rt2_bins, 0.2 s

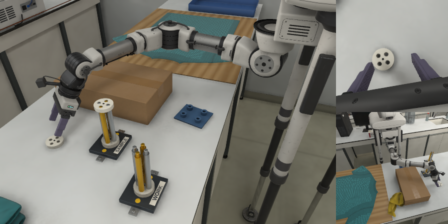R 858 369 54, 35 39 -85, 76 -65 1, 80. Base. Camera 262 884 634, 28 -74 -61, -94 -35 -1

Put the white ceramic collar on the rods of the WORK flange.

0 122 140 116 127 127 123 70 128 128 128
